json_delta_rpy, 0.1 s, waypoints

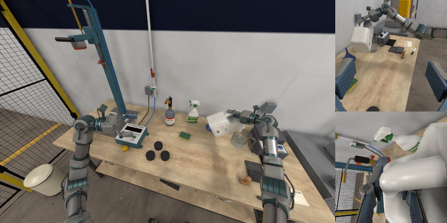R 727 -384 1211, 74 57 -35, 1 -53 -85, 23. L 436 184 1343, 13 -99 -9, -99 -12 -4, 96. Base. Camera 89 4 1720, 77 6 -63, 8 -100 0

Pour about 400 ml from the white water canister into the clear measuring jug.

{"right": {"position": {"x": 11.5, "y": -13.7, "z": -7.8}, "rotation": {"roll": 10.8, "pitch": 0.7, "yaw": -6.1}, "grip": 0.01}, "left": {"position": {"x": -1.7, "y": 0.8, "z": 0.5}, "rotation": {"roll": -0.1, "pitch": -0.1, "yaw": 0.0}}, "base": {"forward": 0.0, "left": -0.3, "turn_left": 0.0}}
